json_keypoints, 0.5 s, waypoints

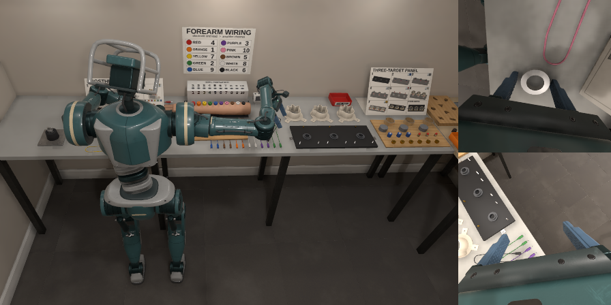R 266 -688 1051, -29 -49 -82, -92 38 9, 110. L 359 -65 812, 0 0 -100, 100 -1 0, 66. Base. Camera -1033 -260 2120, 70 -9 -71, -7 -100 6
{"right": {"points": [300.5, -628.6, 1149.9, 325.5, -712.4, 1045.1, 206.1, -662.7, 1057.4]}, "left": {"points": [358.7, -64.7, 932.4, 401.9, -65.6, 812.5, 315.9, -64.9, 812.4]}, "base": [0.0, 0.0, 0.000]}

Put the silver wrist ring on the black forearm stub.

{"right": {"points": [300.5, -628.7, 1149.9, 325.6, -712.5, 1045.2, 206.1, -662.7, 1057.4]}, "left": {"points": [358.9, -64.4, 933.4, 390.5, -65.2, 813.5, 327.9, -64.7, 813.3]}, "base": [0.1, 0.1, 0.000]}
